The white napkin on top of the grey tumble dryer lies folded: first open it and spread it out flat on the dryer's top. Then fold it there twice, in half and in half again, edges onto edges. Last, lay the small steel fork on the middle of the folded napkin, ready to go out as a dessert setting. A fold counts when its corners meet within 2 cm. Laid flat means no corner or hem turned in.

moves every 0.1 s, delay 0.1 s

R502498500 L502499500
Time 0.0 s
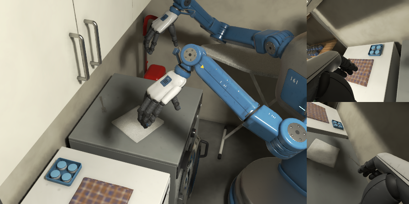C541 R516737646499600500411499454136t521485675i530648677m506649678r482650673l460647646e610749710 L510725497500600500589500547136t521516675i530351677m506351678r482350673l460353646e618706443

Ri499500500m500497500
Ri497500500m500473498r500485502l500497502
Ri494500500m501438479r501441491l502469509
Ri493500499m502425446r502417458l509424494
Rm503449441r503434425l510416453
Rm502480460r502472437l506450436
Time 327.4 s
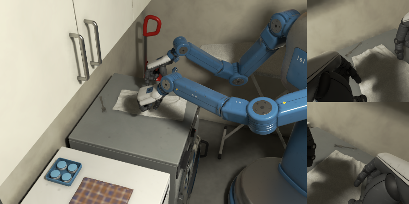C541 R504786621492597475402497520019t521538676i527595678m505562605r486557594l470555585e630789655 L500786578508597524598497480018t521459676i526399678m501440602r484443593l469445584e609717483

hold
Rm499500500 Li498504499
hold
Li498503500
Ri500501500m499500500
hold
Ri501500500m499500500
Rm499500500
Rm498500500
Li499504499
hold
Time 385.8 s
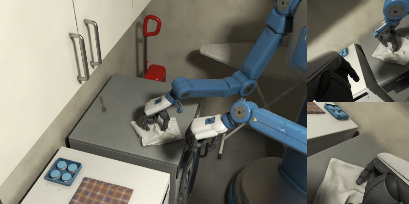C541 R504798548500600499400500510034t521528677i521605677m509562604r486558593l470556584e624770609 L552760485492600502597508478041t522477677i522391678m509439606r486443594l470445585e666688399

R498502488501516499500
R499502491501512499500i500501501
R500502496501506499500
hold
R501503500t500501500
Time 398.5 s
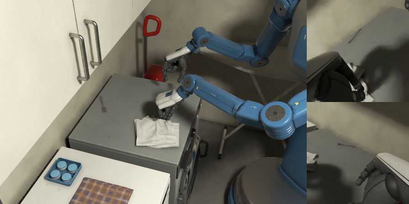C541 R529773621493597476402498522030t521530677i522602678m509562606r486557594l470555585e658763666 L521793567500600500598500482000t520445677i525429678m509437595r486441584l469443576e621715474

L515511506m500501505r500501505l500501504
L508509503499501499500i500497500m500500504l500501503
R501499500 Lt501495498i500501499m500500501r499501501l501500501
L501499500m500500498r499500498l501499498
Lt501496499i500498500m500500498r500500499l501499499
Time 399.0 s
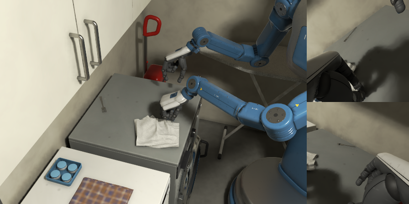C541 R529773621493597476402498522030t521530677i522602678m509562606r486557594l470555585e658763666 L526798569500600499598499481000t521445676i525429678m509438601r486442589l470444581e622718474

Lr500500499
L502499499l501500500
L502500499t500496498
L501501500i499497500
L501502500i500497500
Lm500500499r500500499l500500499
hold
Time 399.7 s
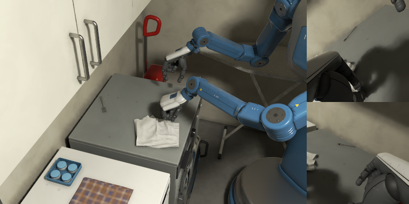C541 R529773621493597476402498522030t521530677i522602678m509562606r486557594l470555585e659763666 L526799569501600499598499481000t520446676i525429678m509438599r486442588l470443580e622718475

Lm500500498r500499499l500500499
Lr500499499
hold
L501500499l501500499
L501501499
L501502498
Lt501495498i500498500m500499497r499499497l500499498
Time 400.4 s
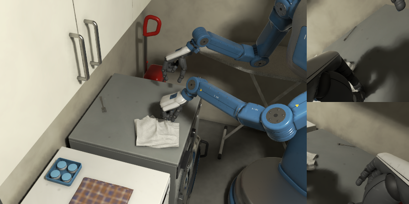C541 R529773621492597476402498522030t521530677i522602678m509562606r486557594l470555585e659763666 L526799569501600499598499481000t520446676i525429678m509438597r486441586l470443578e622718475

Lt502485495i502508496m500499498r499500498l500499499
L501501499t503476490i504517491m500499498r500499498l500499498
Lt503473488i503519489m500499497r500499497l501499498
Lt501483493i498510494m500500496r500499496l501499497
Lt502495498i497502499m500500496r500499496l500499497
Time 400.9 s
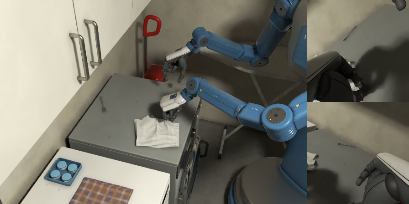C541 R529773621493597476402498522030t521530677i522602678m509562606r486557594l470555585e658763666 L525799569501600500598499481000t521442674i533432677m509437594r486441584l469442576e622718475

Lt506492498i503508497m500499496r500499496l500499497
Lt504511503i497492502m499501515r500503513l501503511
L501497499t504507503i498497502
L501491499500499500500i498497502
L502488499501499501500i499502500
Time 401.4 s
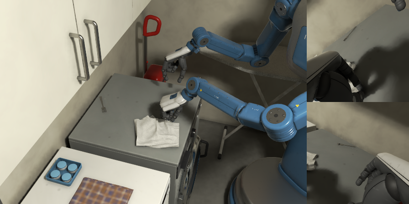C541 R529773621492597476402498522030t521530677i522602678m509562606r486557594l470555585e658763666 L525799569501600500598499481000t520447675i525425678m509439603r486443591l470444582e622718474

L503490500t501498500i500505498
Lt500498500
Lt500497500
Li499498501
L501499500t500497500
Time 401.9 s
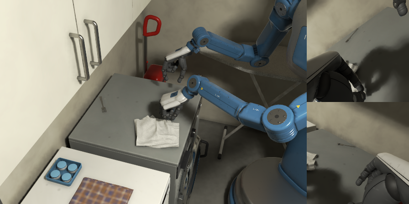C541 R529772621492597476402498522030t521530677i522602678m509562606r486557594l470555585e658763666 L526795569500600500598500482000t521446676i524428678m508438606r486443594l470444584e623718473

Lt500499500i499498500
L499498501500503502500t501502501i499491501
L496498503501508504500t501506500i499490500
L494498503502511506500t500509500i498486500
L493497503502512507500t500508500i499490500
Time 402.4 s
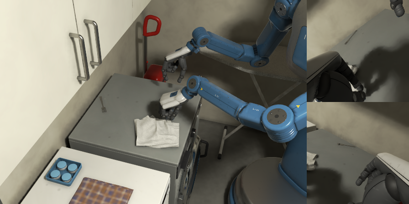C541 R529773621493597476402498522030t521530677i522602678m509562606r486557594l470555585e658763666 L525795569498600500598502478000t521446677i523424679m508438606r486443594l470444584e622717473

L494497503501511507500i499494499
L495498503501510506500e504508501
L497499502501507504500e507512503
hold
L501498500
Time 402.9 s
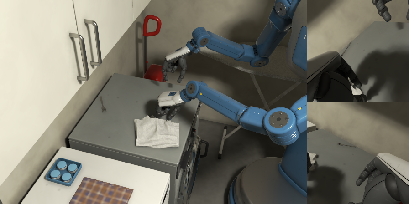C541 R529773621493597476402498522030t521530677i522602678m509562606r486557594l470555585e659763666 L520795572488599503590512459009t521455677i522413678m508438606r486443594l470444584e624720471

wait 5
Li500499501
hold
hold
hold
L502504500500500501500
L502509500
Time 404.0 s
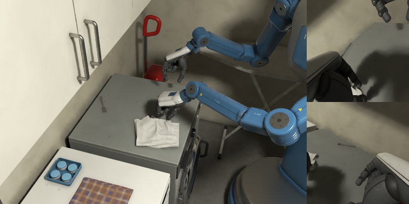C541 R529773621493597476402498522030t521530677i522602678m509562606r486557594l470555585e659763666 L520795572487599504590513458009t521455677i522412679m508438606r486443594l470444584e625720471

L503507500
L502501500
hold
hold
hold
L501500499
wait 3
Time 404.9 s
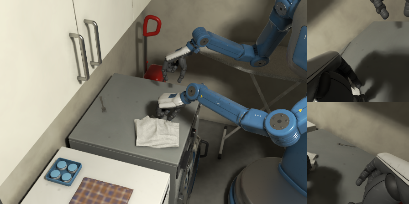C541 R529773621493597476402498522030t521530677i522602678m509562606r486557594l470555585e659763666 L520798572487599504590514458009t521455677i522412679m508438606r486443594l470444584e626722471

L502501500
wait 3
L501500501
L502500504t500501500
L504501507
L505500508
L504500508t502501500
L504500508
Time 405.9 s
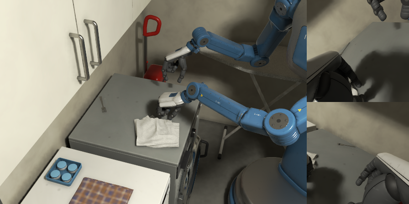C541 R529773621493597476402498522030t521530677i522602678m509562606r486557594l470555585e659763666 L521798574487599504590514458008t520454676i522412679m508438606r486443594l470444584e626722473

L503500506t503501500
hold
L502500500t502502501
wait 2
L502500501
L503500505
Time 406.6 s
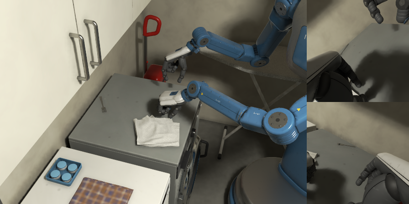C541 R529773621493597476402498522030t521530677i522602678m509562606r486557594l470555585e659763666 L522798577486599504590514458009t521455676i522412679m508438606r486443594l470444584e626723475

L505501509
L506501511
L506500511t502502501
L505500511
L505501510
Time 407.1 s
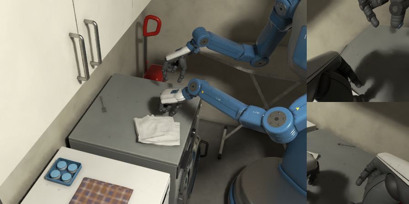C541 R529773621493597476402498522030t521530677i522602678m509562606r486557594l470555585e659763666 L523798581487599504590514458009t521455677i522412679m508438606r486443594l470444584e625724478

L504501507
hold
hold
hold
L501494500t503502500
L501490500501500500500
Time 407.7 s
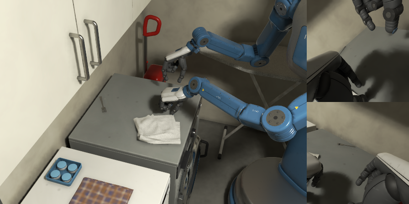C541 R529773621493597476402498522030t521530677i522602678m509562606r486557594l470555585e659763666 L524798584487599504590514458009t521455677i522412679m508438606r486443594l470444584e625724480

Lt500500499
L502496499t498499500
L502498499
Lt499499500
L501499499501498500500t499500500i499499500
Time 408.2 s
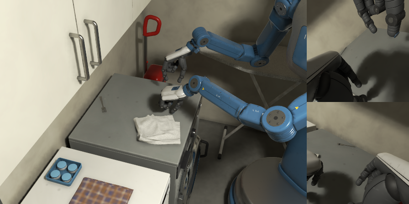C541 R529773621493597476402498522030t521530677i522602678m509562606r486557594l470555585e659763666 L524795584487599505590514458010t522456677i522412679m508438606r486443594l470444584e625724479

L499498497501493498500t500504500i499495500
L497497495500488496500t500508500i499492499
L495496494500483495500t500509500i499490500
L494496494499480495500i500493500
L495496493498480495500e494496524
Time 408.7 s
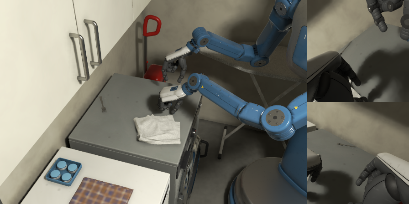C541 R529773621493597476402498522030t521530677i522602678m509562606r486557594l470555585e659763666 L523795582491600504596510474021t521463677i521405678m509438606r486443594l470444584e626725483

L496495494498482495500
L496496494498485496500
L497497496498489497500
L499498497499494499500
L501498499499498500500
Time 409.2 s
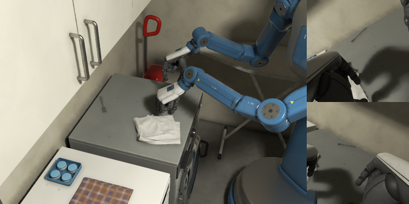C541 R529773621493597476402498522030t521530677i522602678m509562606r486557594l470555585e659763666 L520794579499600501600501505025t521466677i522402678m509438606r486443594l470444584e624724492

hold
hold
L499503496
L498507494499500500500
L499509495
